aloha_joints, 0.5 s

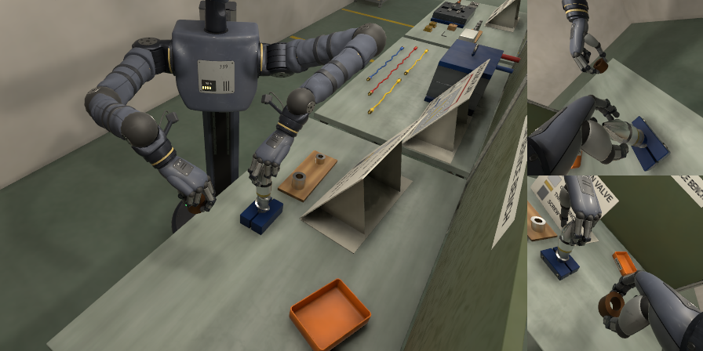R joints 89 15 -67 54 95 -76 -32, 665 -23 204, 0 0 -100, 34 94 0, 34, tips 15 21 124, 24 71 125, 6 69 125, -10 43 56, -22 42 51. L joints 131 46 -132 109 110 -36 6, 532 152 176, 0 0 -100, -70 71 0, 49, tips 15 -14 124, 24 -79 125, 7 -78 125, -10 -40 66, -21 -39 59. Torso joints 655. Base. Camera 1279 80 838, -75 7 -66, 5 100 5
[2.295, 0.796, -2.310, 1.901, 1.928, -0.623, 0.101, 0.51, 0.015, -0.014, 0.124, 0.024, -0.079, 0.125, 0.007, -0.078, 0.125, -0.010, -0.040, 0.066, -0.021, -0.039, 0.059, 1.553, 0.253, -1.161, 0.945, 1.653, -1.332, -0.561, 0.35, 0.015, 0.021, 0.124, 0.024, 0.071, 0.125, 0.006, 0.069, 0.125, -0.010, 0.043, 0.056, -0.022, 0.042, 0.051, 0.655, 0.000, 0.000, 0.000]

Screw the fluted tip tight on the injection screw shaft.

[2.384, 0.654, -2.356, 2.042, 1.381, -0.832, 1.294, 0.51, 0.015, -0.014, 0.124, 0.024, -0.079, 0.125, 0.007, -0.078, 0.125, -0.010, -0.040, 0.065, -0.021, -0.039, 0.059, 1.555, 0.253, -1.160, 0.946, 1.653, -1.333, -0.560, 0.20, 0.017, 0.051, 0.115, 0.021, 0.053, 0.120, 0.006, 0.056, 0.121, -0.010, 0.043, 0.055, -0.021, 0.041, 0.051, 0.655, 0.000, 0.000, 0.000]
